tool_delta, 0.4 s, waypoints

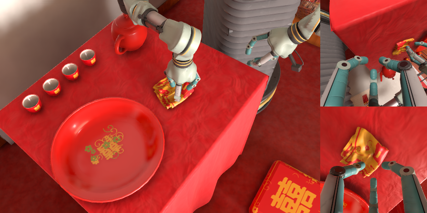R 10 774 578, -6 100 6, 73 8 -68, 46, tips 0 -31 146, 26 15 147, -27 15 147. L 256 727 660, -60 78 18, -40 -9 -91, 30, tips 0 23 147, 20 -12 146, -20 -12 147. Camera 831, -6 83 55, 100 7 0

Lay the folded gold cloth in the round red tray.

R500504500501500510501t500500500i500500500m500500500 L500500500500500500501t500500500i500500500m500500500
